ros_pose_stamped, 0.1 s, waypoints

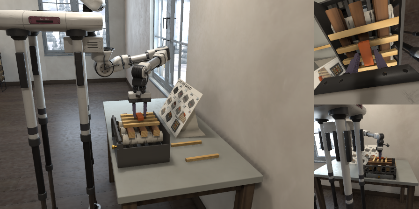R 396 -303 957, 0 0 -100, -100 1 0, 42. Base. Camera 169 -1500 1424, 24 92 -32, 97 -25 2
pose: {position: {x: 0.3964, y: -0.3028, z: 0.9571}, orientation: {x: -0.703, y: 0.711, z: -0.001, w: 0.001}}
gripper: {position: 0.0419}
base: {forward: 0.0000, left: 0.0000, turn_left: 0.000}

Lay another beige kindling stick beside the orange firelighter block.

pose: {position: {x: 0.4014, y: -0.3067, z: 0.9771}, orientation: {x: -0.708, y: 0.706, z: -0.002, w: 0.002}}
base: {forward: -0.0004, left: -0.0004, turn_left: 0.001}
